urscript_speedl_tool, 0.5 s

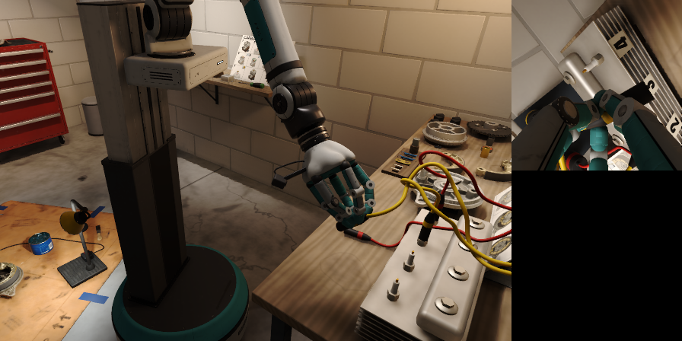R 188 375 518, 43 70 -57, 71 12 69, 20, tips 0 -3 145, 9 -3 150, 12 24 145, -13 21 146, -9 -2 146. Base. Camera 586, 1 48 88, 100 -2 0

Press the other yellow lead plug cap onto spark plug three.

speedl(in_tool([-0.077, 0.080, 0.036, -0.10, -0.72, 0.03]), a=5)
rq_move(224)
set_thumb([0.000, 0.000, 0.000])
set_index([0.000, 0.000, 0.000])
set_middle([0.004, -0.002, 0.000])
set_ring([-0.004, -0.002, 0.000])
set_little([0.000, 0.000, 0.000])
set_base([0.000, 0.000, 0.000])
